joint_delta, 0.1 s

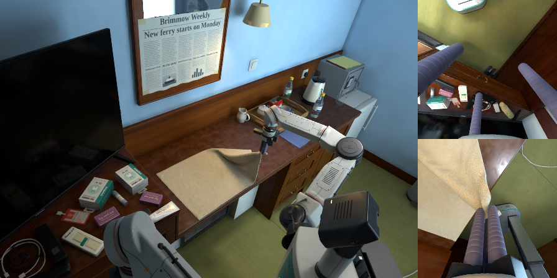R joints 52 143 113 100 87 101 -16, 143 -757 222, -1 0 -100, -81 -58 1, 9. L joints 152 21 51 71 10 -129 82, 574 147 481, 0 0 -100, 0 100 0, 116. Torso joints 650. Camera 453 425 1205, 0 -78 -62, -99 -7 9

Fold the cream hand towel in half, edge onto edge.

R545473560536430594613496 L500499500498502499500500
